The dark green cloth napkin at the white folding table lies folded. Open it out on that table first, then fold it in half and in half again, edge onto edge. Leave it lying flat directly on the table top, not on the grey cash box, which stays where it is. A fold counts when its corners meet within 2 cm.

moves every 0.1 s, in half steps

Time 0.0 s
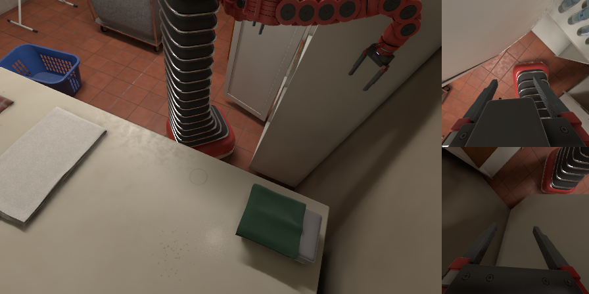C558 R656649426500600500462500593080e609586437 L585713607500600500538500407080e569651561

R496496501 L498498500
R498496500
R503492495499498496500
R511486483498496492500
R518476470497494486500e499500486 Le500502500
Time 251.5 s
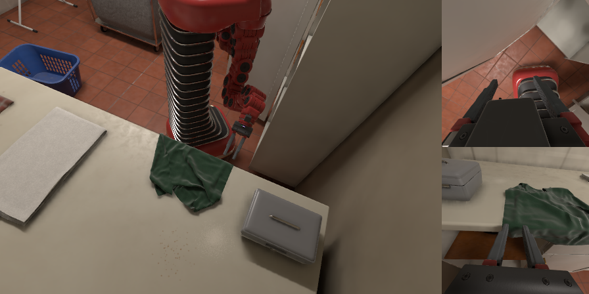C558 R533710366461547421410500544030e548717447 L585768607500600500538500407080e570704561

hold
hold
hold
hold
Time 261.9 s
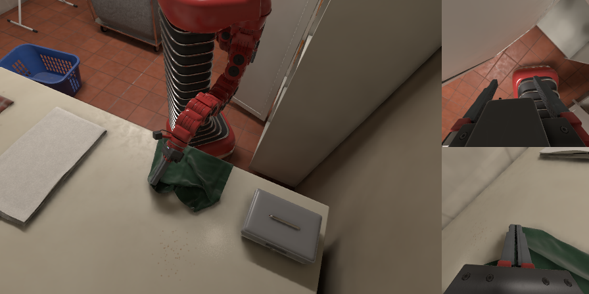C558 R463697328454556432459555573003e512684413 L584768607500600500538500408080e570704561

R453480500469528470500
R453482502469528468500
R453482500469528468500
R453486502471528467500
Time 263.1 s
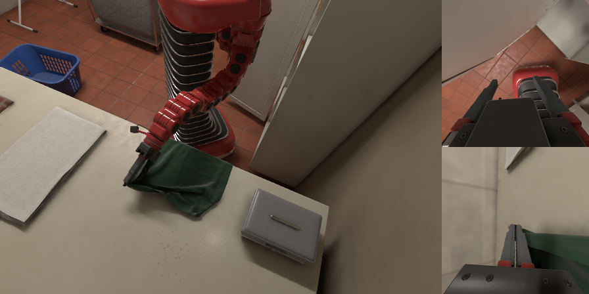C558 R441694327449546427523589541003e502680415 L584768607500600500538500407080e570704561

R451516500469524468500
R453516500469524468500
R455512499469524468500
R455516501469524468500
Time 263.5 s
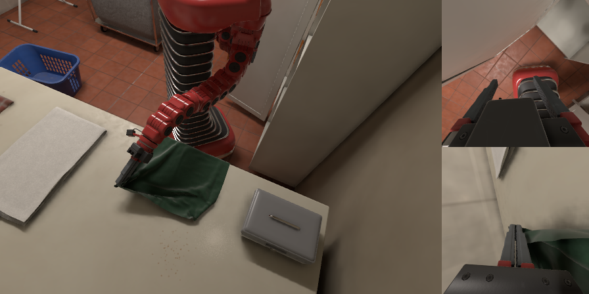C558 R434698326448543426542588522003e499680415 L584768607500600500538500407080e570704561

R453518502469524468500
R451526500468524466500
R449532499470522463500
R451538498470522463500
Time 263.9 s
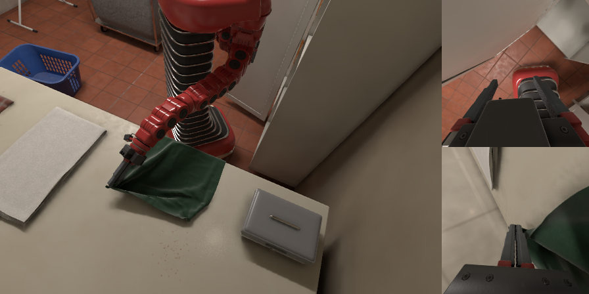C558 R428701326447541426557582504003e496678415 L584768607500600500538500407080e570704561

R453538500470522463500
R460538502473520467500
R472524502481514475500
R482514504
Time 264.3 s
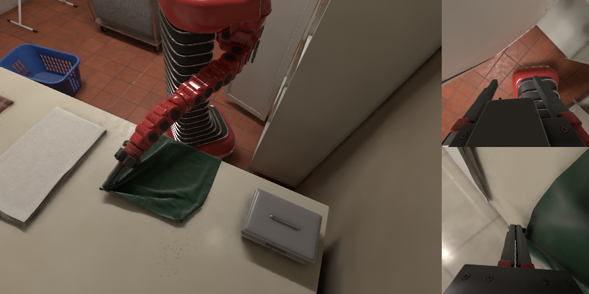C558 R421707326446539426570570486003e491672414 L584768607500600500538500407080e570704561

hold
hold
hold
hold
R500498502
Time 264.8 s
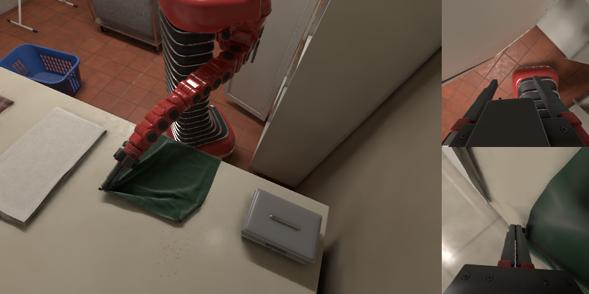C558 R420708326446539426572568484003e489671414 L584768607500600500538500407080e570704561

hold
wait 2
R498498502500500500518
hold
hold
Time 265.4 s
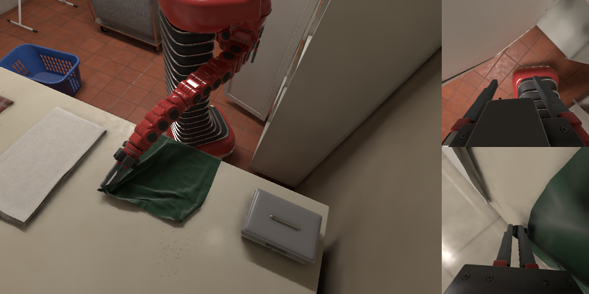C558 R420708326446539426572568484018e489671414 L584768607500600500538500407080e570704561

hold
hold
hold
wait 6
R484486522503502504540
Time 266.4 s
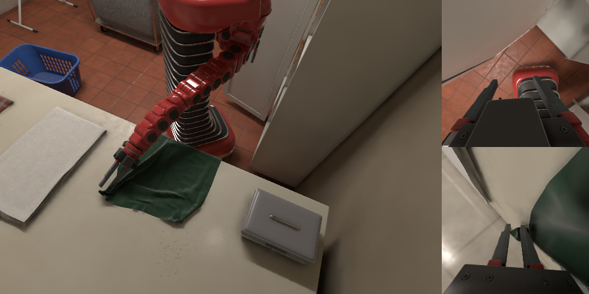C558 R420708326446540426572568484021e489671414 L584768607500600500538500407080e570704561

R472476541508504507540
R471466547518500517540
R480458539524494526540
R494458530531488532528
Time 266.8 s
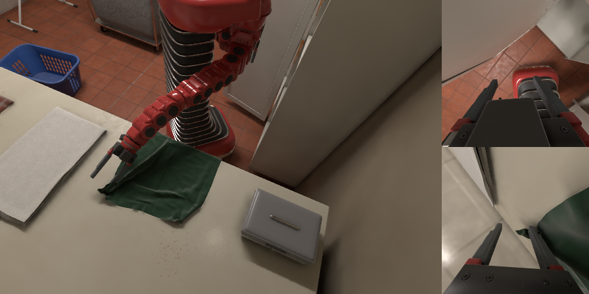C558 R417704331444541428567573489066e490672416 L584768607500600500538500407080e570704561

R501454526532484534500
R509456523534484536500e518508508
R512454520534482536500e516502507
R517454515532482536500e519498504
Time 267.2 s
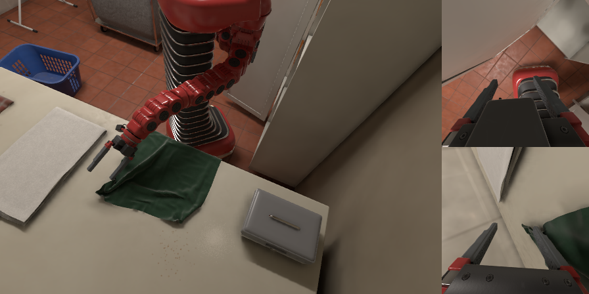C558 R418698335442543431553585508080e493673417 L584768607500600500538500407080e570704561

R524460509532480534500e515504503
R531466504532478534500
R540470498531476532500
R547474492531474532500e522502495
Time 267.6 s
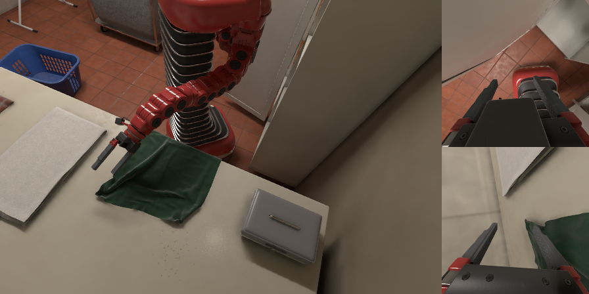C558 R422693335442544432537589526080e495674418 L584768607500600500538500407080e570704561

R550474487531472532500
R554478485531472530500
R556478484531472530500
R556478484531472530500
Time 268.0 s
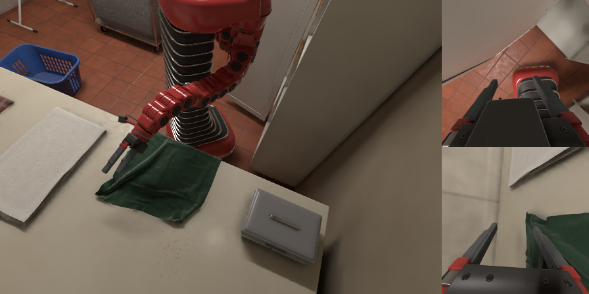C558 R431689333444546431515587547080e498674417 L584768607500600500538500407080e570704561

R556482486533472530500
R556480484533472530500
R556478484531472532500
R554482485531472530500
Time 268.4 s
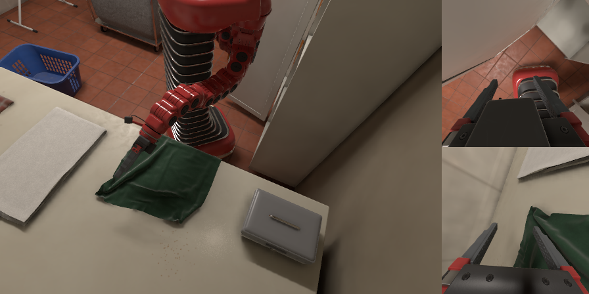C558 R439686330446549431493578562080e502673415 L584768607500600500538500407080e570704561

R556484486531472530500
R558484484531472530500
R560488483531470530500
R564496483531470530500
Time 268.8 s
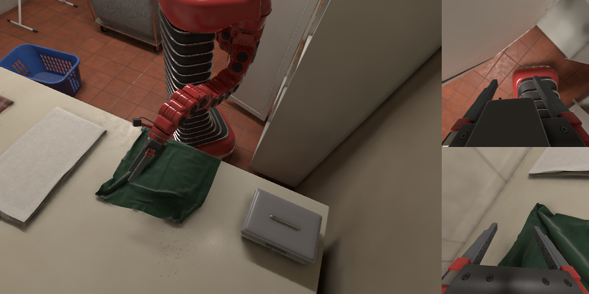C558 R447685328448552432474566570080e506672412 L584768607500600500538500407080e570704561

R567502480529468531500
R573512479529468529500
R575516478529466529500
R575518478527466529500
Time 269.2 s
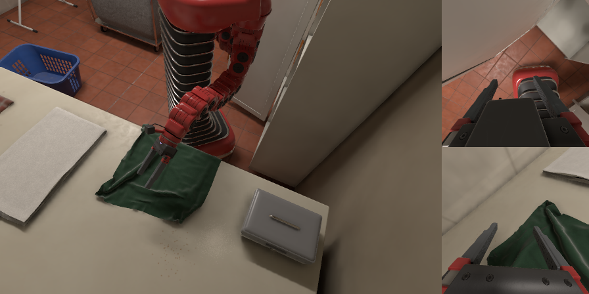C558 R458685325451554432452549573080e512673410 L584768607500600500538500407080e570704561

R575516478527466529500
R575518476527466529500
R577518476527466529500
R577518478527466529500
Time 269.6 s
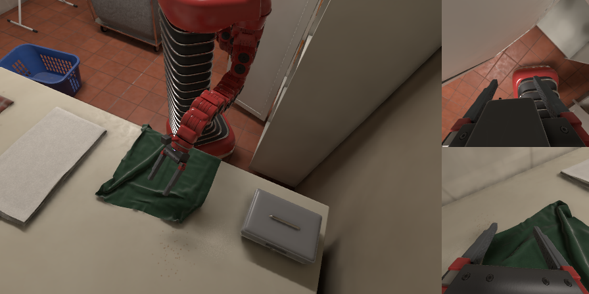C558 R471689321455557431431527567080e518674408 L584768607500600500538500407080e570704561

R575518478527466529500
R574518481527468529500
R570518481526468527500
R552514485519476521500
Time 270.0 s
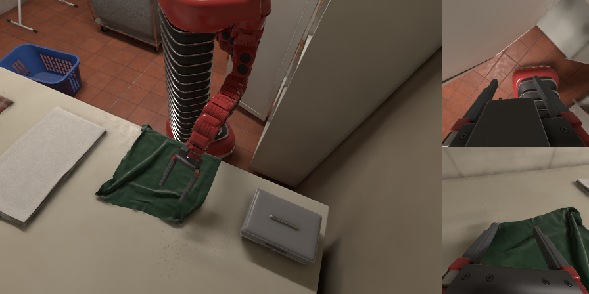C558 R482692317458560432418507557080e525674405 L584768607500600500538500407080e570704561

hold
R512502498
hold
hold
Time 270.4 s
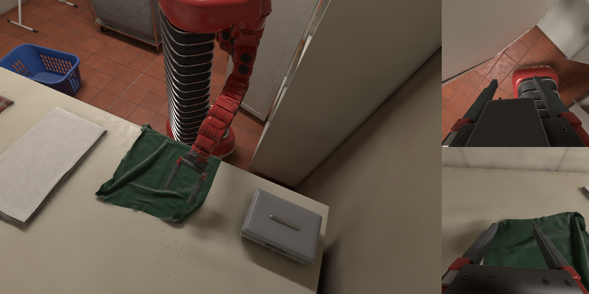C558 R486693316459561432414500551080e527674404 L584768607500600500538500407080e570704561

hold
R510514488498510500460
R523532475498520500460
R535552464498528500460
R541566461496530501460e582488460
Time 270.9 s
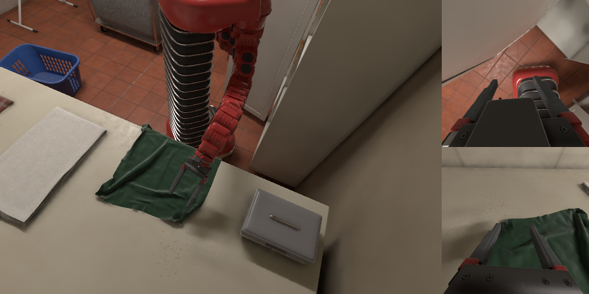C558 R488697313454561435418500558057e533673402 L584768607500600500538500407080e570704561

R535576470500524500465e559492471
R525572483502514498500e534500479
R513552493e514506489
R508532498
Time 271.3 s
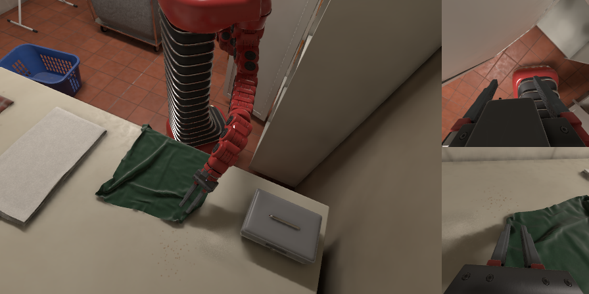C558 R493708309448561441425500566022e540672398 L584768607500600500538500407080e570704561

hold
hold
hold
hold
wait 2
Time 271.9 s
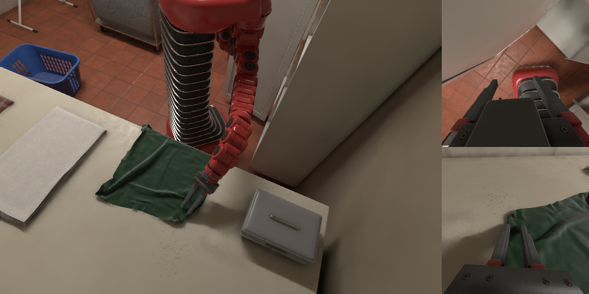C558 R493710309448562441425500566022e540673398 L584768607500600500538500407080e570704561

hold
hold
R496496501
hold
hold
R496498501
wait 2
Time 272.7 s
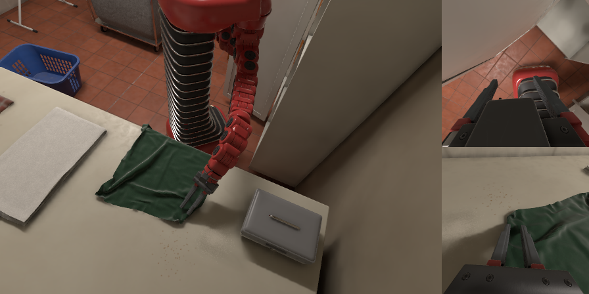C558 R493710309448562441425500566022e540672397 L584768607500600500538500407080e570704561

hold
R498502502
R498504502
R498506502
R498508502
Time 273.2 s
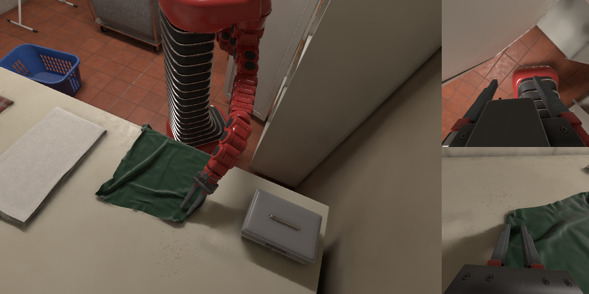C558 R493711309448562441425500566022e540673398 L584768607500600500538500407080e570704561

R498508500
R498508500
R498508500
R498508502
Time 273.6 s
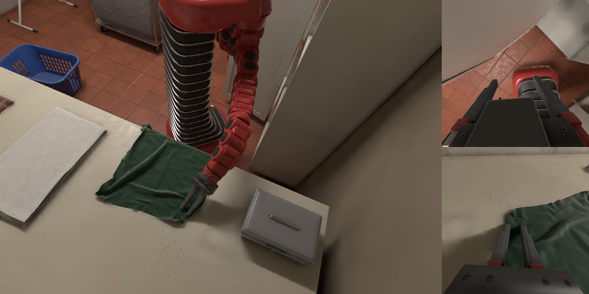C558 R493712309448562441425501566022e540673397 L584768607500600500538500407080e570704561

R498510502
R498510502
R498498502
hold
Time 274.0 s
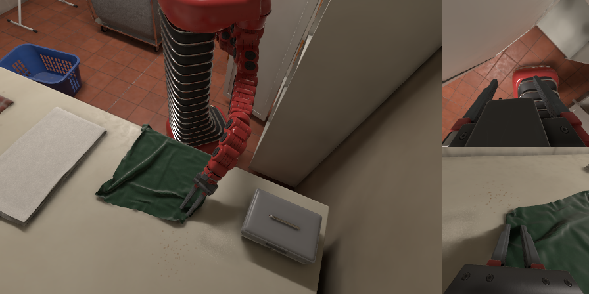C558 R493712309448561440425501566022e540674398 L584768607500600500538500407080e570704561

hold
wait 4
R498500502
hold
hold
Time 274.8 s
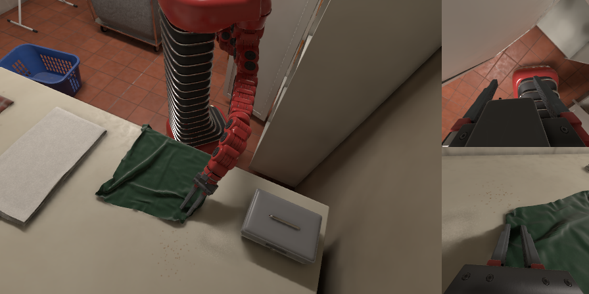C558 R493712309448562441425501566022e540674398 L584768607500600500538500407080e570704561

hold
R498500502500500500494
hold
hold
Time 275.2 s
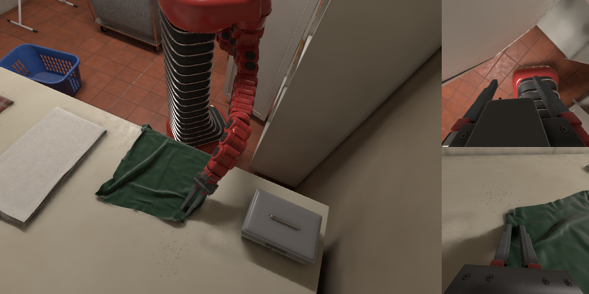C558 R493712309448562441425501566017e540674398 L584768607500600500538500407080e570704561

R498500500502500500494
hold
R498500500502500500497
hold
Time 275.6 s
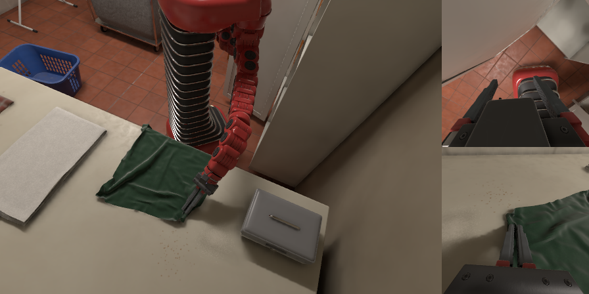C558 R493712309448562441425500566006e540673397 L584768607500600500538500407080e570704561

R498500502500500500497
hold
hold
R498500500
hold
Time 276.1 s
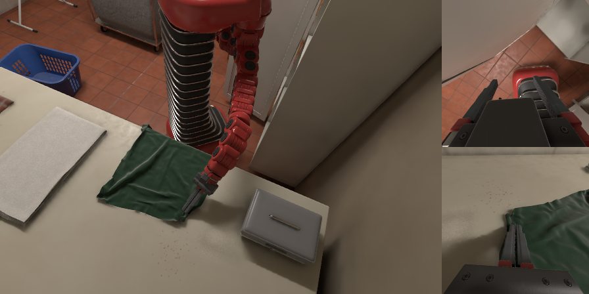C558 R493712309448562441425500566002e540674398 L584768607500600500538500407080e570704561

hold
R496482503498500500500
R495464503
R495446505496498503500
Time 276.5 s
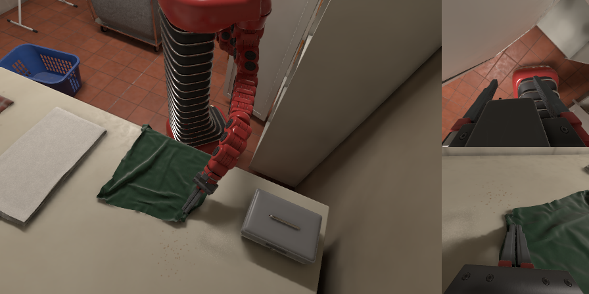C558 R493711309448562441425500566002e540674398 L584768607500600500538500407080e570704561

R495438505495498505500
R495438505495500505500
R493444506495500505500
R495456503
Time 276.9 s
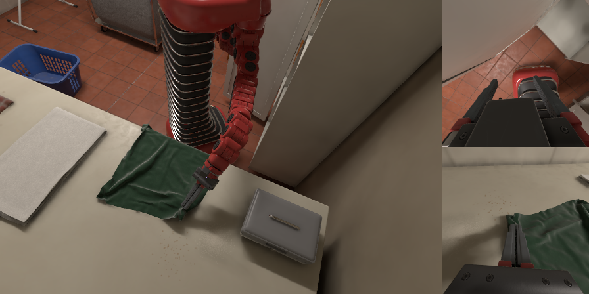C558 R492702310447559439424500565002e540672399 L584768607500600500538500407080e570704561

R495472503
hold
hold
hold
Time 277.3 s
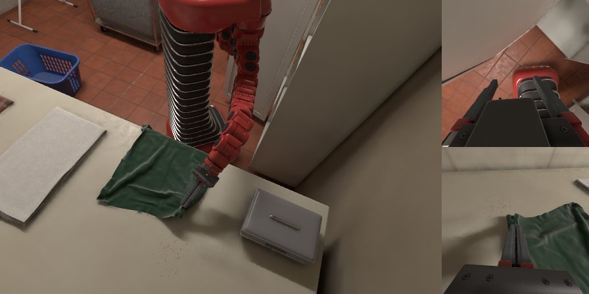C558 R492699310447558438424500565002e540671399 L584768607500600500538500407080e570704561

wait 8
R498494500492508491500
R498490502482518483500
R498486502474524475500
R499486504471528471500
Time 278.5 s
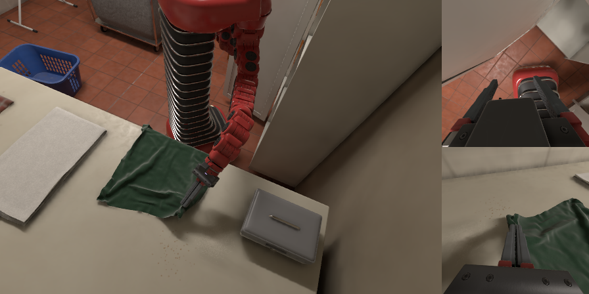C558 R492698310446557438429509570002e540671399 L584768607500600500538500407080e570704561

R496486503471530469500
R496486503471530469500
R496488503471530469500
R496492503471528469500
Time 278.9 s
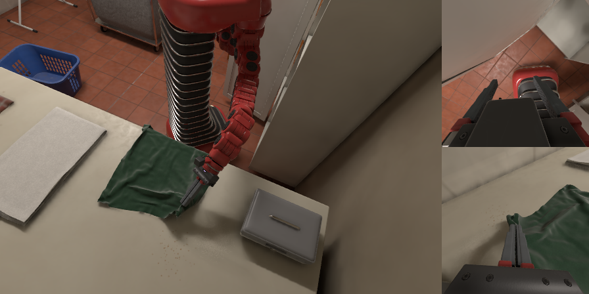C558 R491696310446556438444531577002e541671399 L584768607500600500538500407080e570704561

R495494503471528469500
R495494503471528469500
R493494504471528469500e494508501
R493496504471528469500
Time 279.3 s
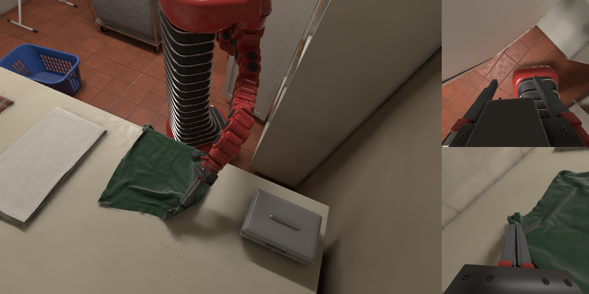C558 R491696310445555437459548578002e541671399 L584768607500600500538500407080e570704561

R493496504471528467500
R495496503471528467500
R493496504471528467500
R493496504471528469500
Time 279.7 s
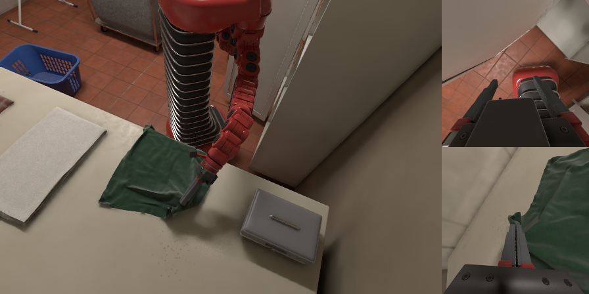C558 R490695311445555437480565574002e540672400 L584768607500600500538500407080e570704561

R495498503479520478500
hold
hold
R498496502498502498500
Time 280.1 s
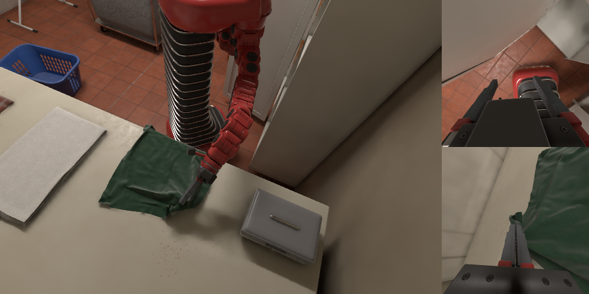C558 R490695311445554437495574567002e540673400 L584768607500600500538500407080e570704561

hold
hold
R498498500
R498498500500502498500
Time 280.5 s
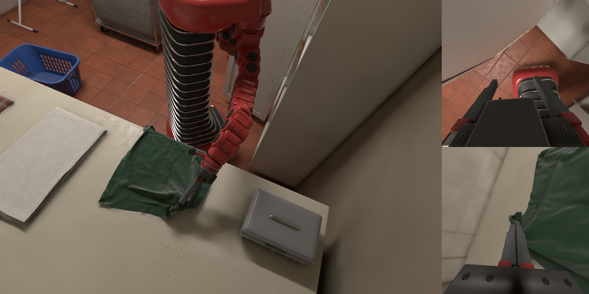C558 R490695311445554437496574567002e540673400 L584768607500600500538500407080e570704561

R496498501492508489500
R493498504484516481500
R491498504476522474500
R491498506473526471500
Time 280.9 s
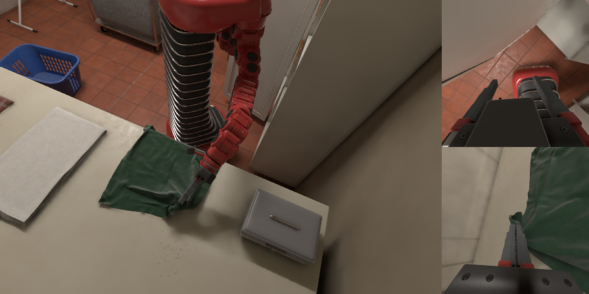C558 R489695311445554437505578562002e540673400 L584768607500600500538500407080e570704561

R491498506471526469500
R489498506471528467500
R487498505471528467500
R487498505471528467500
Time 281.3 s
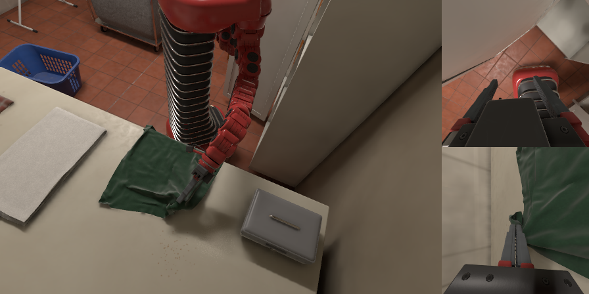C558 R488695312445554436529584545002e539673401 L584768607500600500538500407080e570704561

R489498504471528469500
R489498506471528469500
R489500506471528469500
R487500507471528469500
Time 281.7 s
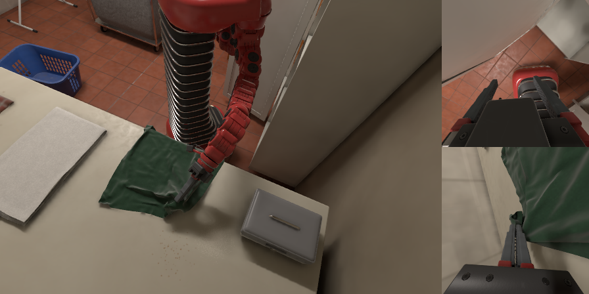C558 R486695312444553436546584529002e539674401 L584768607500600500538500407080e570704561

R485502507471528469500e492510502
R485502507471528469500
R483502508471528469500
R485502507471528469500
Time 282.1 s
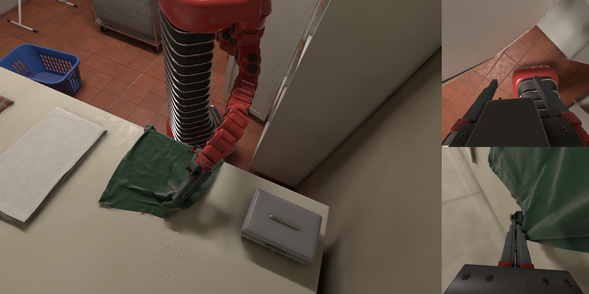C558 R484696313443552437564577506002e538675402 L584768607500600500538500407080e570704561

R485502507471528469500
R487502507471528471500
R487502507479522478500
hold
